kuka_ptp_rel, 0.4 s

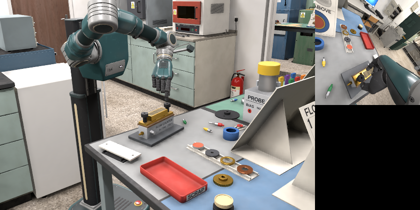R joints 122 22 -116 117 -87 99 -30, 452 -67 145, 0 0 -100, 46 -89 0, 25, tips 15 19 125, 15 75 126, 6 43 74, -10 40 66, -21 39 59. Torso joints 655. Base. Camera 1084 -1032 524, -54 77 -34, 82 57 -2

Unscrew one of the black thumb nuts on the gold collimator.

PTP_REL {A1 0.04, A2 0.43, A3 0.00, A4 0.60, A5 -0.17, A6 -0.13, A7 0.54}
GRIP(25.7)
